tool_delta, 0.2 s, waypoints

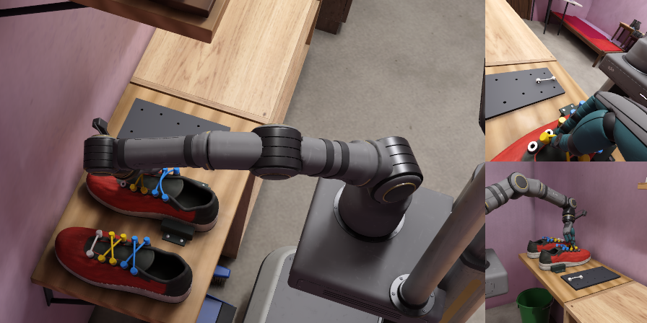R -51 1415 881, -18 93 31, 97 12 21, 0, tips 13 31 105, 14 43 106, 6 37 55. Base. Camera 1515, 9 84 54, 99 -11 0

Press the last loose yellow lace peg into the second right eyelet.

R502504498493509519501t500511496i501491497 B500500500
